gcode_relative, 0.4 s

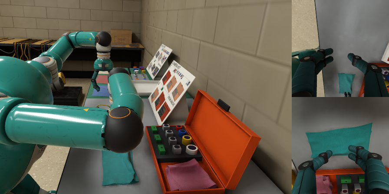R 403 -52 89, -1 0 -100, 1 100 0, 40, tips 0 -29 146, 12 28 147, -12 28 147. L 345 309 176, -1 0 -100, 100 -1 -1, 36, tips 0 27 146, 12 -26 147, -12 -26 147. Base. Camera 377 -771 518, 16 93 -34, 99 -15 5

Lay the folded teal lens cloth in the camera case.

T1 G91 G1 X-0.1 Y0.3 Z-5.1 A0.0 B0.0 C0.0 S40.0
